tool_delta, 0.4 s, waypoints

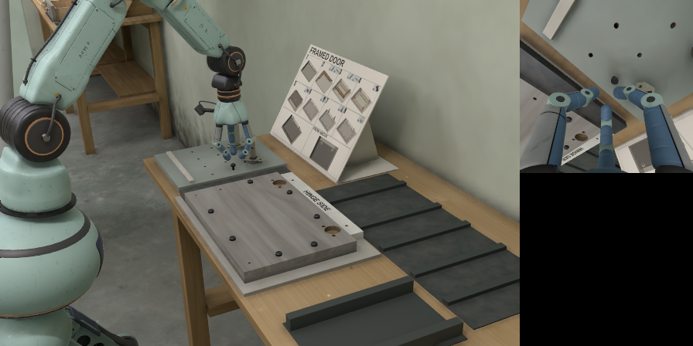R -103 643 1556, 1 100 -1, 79 0 62, 25, tips 0 -20 147, 18 10 147, -18 10 147. Base. Camera 699, -2 41 91, 100 5 0

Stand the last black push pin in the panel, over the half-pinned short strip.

R519506519500500500499t500501500i500500500m500500500 B500500500
